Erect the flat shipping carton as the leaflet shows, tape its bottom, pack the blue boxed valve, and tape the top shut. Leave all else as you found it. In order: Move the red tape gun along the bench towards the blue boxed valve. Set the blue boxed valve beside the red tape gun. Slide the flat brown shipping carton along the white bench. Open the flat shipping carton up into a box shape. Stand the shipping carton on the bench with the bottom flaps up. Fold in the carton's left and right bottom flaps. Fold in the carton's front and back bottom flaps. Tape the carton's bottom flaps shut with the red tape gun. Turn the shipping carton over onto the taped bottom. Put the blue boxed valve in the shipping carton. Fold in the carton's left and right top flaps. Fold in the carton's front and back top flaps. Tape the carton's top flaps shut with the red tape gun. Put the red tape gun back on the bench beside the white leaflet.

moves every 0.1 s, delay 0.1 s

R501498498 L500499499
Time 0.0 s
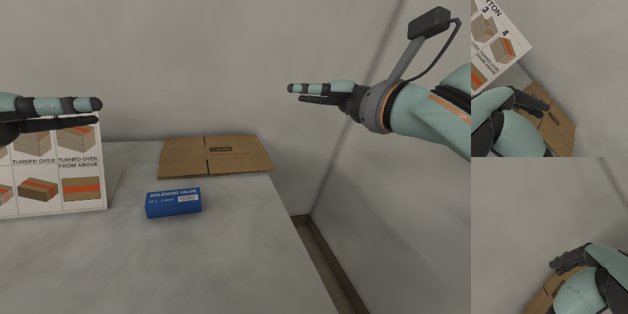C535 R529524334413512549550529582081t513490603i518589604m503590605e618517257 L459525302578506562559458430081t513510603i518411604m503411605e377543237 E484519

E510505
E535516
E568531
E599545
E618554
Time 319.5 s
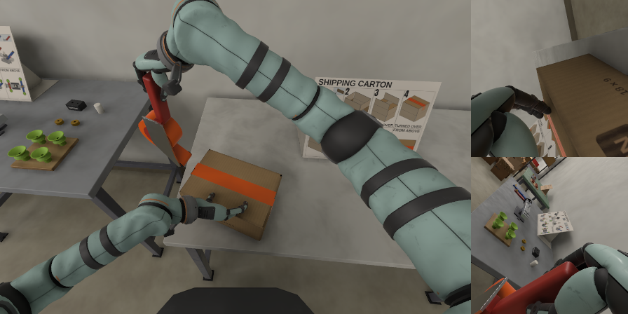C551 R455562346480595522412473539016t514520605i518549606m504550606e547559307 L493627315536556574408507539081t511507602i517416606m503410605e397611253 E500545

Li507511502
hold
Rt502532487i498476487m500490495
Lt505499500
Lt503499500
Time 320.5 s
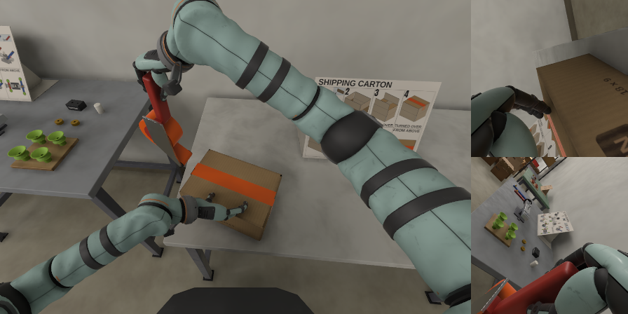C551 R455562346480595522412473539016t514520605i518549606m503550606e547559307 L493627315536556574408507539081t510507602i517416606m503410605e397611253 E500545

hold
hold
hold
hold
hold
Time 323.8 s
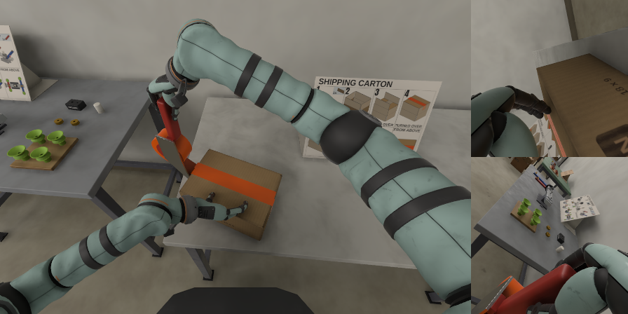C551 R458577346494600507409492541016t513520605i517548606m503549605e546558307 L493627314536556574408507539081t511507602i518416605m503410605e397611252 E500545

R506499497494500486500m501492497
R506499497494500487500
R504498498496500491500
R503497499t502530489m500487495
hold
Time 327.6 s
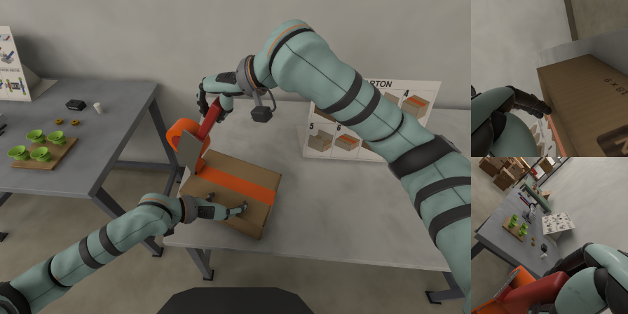C551 R486567334475596515413471540017t513521604i518549606m503550605e579567303 L493627315536556574408507539081t511508602i518417606m503410605e397611253 E500545

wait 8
Rt502531488i498473485m501489495
hold
R505501498500500500500
R515503492500500501500
R525503487501500502500
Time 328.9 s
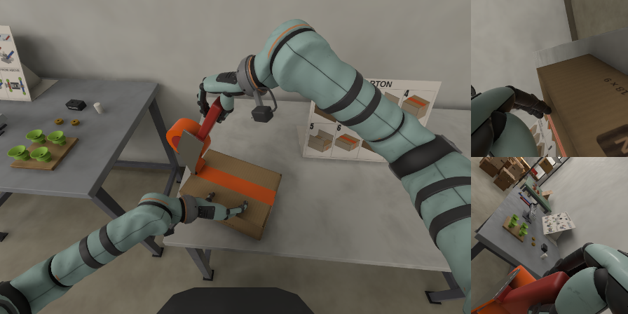C551 R487567333474595515413470539017t512521604i518549606m503550605e581568303 L493627315536556574408507539081t511507602i518416606m503410605e397611253 E500545

R532503484501500502500e530512483
R536504483500499502500e533512479 Lt504499500
R539504482500499501500e536509475 Lt506499500
R540503481500500501500 Lt504499500
R540503481500500501500 Lt506499501
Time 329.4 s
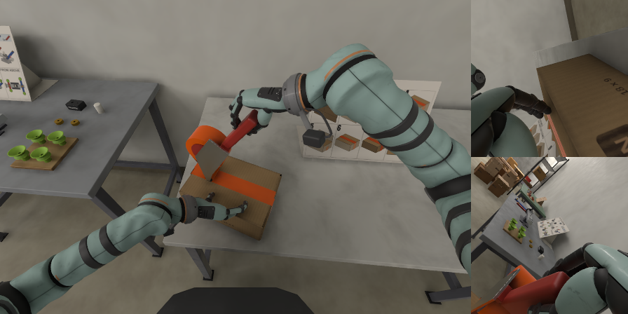C551 R502569326468593518415464538017t512521604i518549606m503550605e598575292 L493627315536556574408507539081t511507602i518416606m503410605e397611253 E500545

R540504482500500500500
R538503483500500500500 Lt505499501
R537503483500499500500e528503463 Lt502499500
R536503484500499500500e525504461
R536503484500500500500e522502459
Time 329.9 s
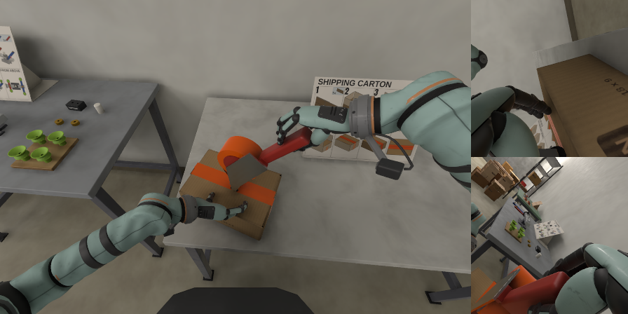C551 R524570316464591520417459538017t512521604i518549606m503550605e617578271 L493627315536556574408507539081t511508603i518417606m503410605e397611253 E500545

R536503484500500500500
R536503483499500500500 Lt506499501
R536503483499500500500
R528502487
R513501494 Lt506499500
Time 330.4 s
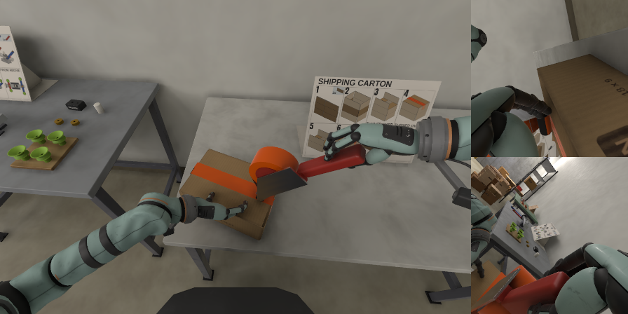C551 R546571306460589522419454537017t512521604i518549606m503550605e626581246 L493627315536556574408507539081t511508603i518417606m503410605e397610253 E500545

R502501499499499498500 Lt502498500
hold
R499500501 Lt506499500
Ri498472484 Lt502498500
R502501500501500502500
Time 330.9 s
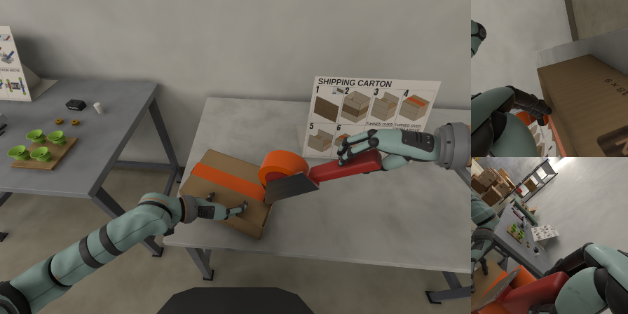C551 R550572304459589522419454536017t512521604i518550606m503550605e627582242 L493627315536556574408507539081t511508602i518417606m503410605e397611253 E500545

R506502498504500509500 Lt506499501
R510503496506500513500 Lt505499501
R511503495507500515500 Lt506499501
R510503495507500516500
R510504495507500516500e470535479 Lt505499500
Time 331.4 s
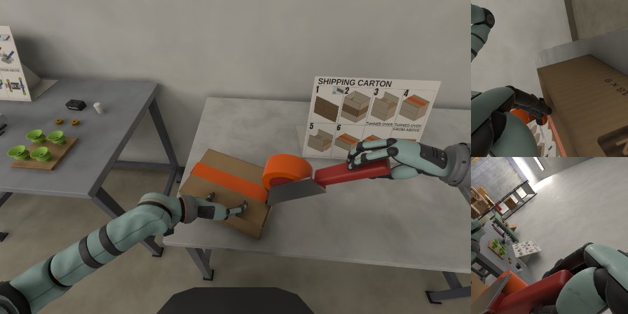C551 R554573302441575530431434531016t509521604i518548605m503551606e619597233 L493627315536556574408507539081t511508603i518418606m503410605e396611253 E500545

R512504494507500515500t508531489e470530480
R515505493506500514500e473523480
R519505492505500513500t512530489i498475485m501486493e478517481 Lt506499500
R524505490505500511500e484511482 Lt502498500
R521508490504500508500t515531489e486508484 Lt506499501
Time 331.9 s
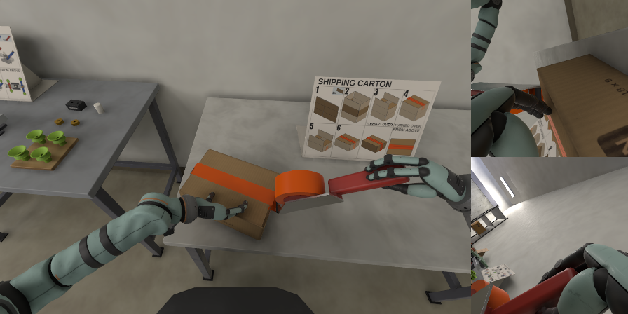C551 R563576299425554538451416522016t504521604i518546605m503552607e605611221 L493627315536556574408507539081t511508602i518417606m503410605e397610253 E500545

R512513494502499506500 Lt505499500
R506516497501499505500t517531489
R504518498502500505500 Lt506499500
R501513500503500506500t517532488 Lt505499500
R497504504503500508500 Lt506499501
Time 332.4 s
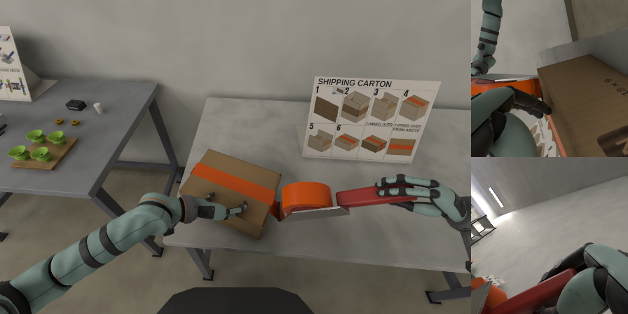C551 R569585296420544540459410518016t506520604i518546605m503552607e598615214 L493627315536556574408507539081t511508602i518417606m503410605e397610253 E500545

R494499506504500510500
R493498506505500512500t517532488i498476486
R495498504504500510500 Lt505499500
R497498502 Lt502498500
Rt518535487i498478487 Lt505499500
